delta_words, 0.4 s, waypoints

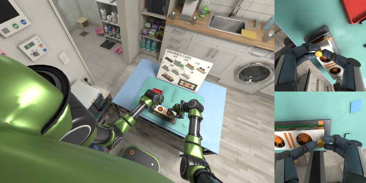R 301 879 321, 1 100 -1, 91 -1 -42, 16, tips 0 -18 129, 12 15 131, -12 15 132. L 156 873 399, 0 100 0, 89 0 46, 7, tips 0 12 129, 12 -11 130, -12 -14 131. Base. Camera 956, 0 85 53, 100 0 0

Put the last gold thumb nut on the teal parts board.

R right 1 away 2 tipaway 1 cw 56 close 3t500503501i500497500m500496499 L right 0 close 7t500495497i500502499m500509495 B500500500
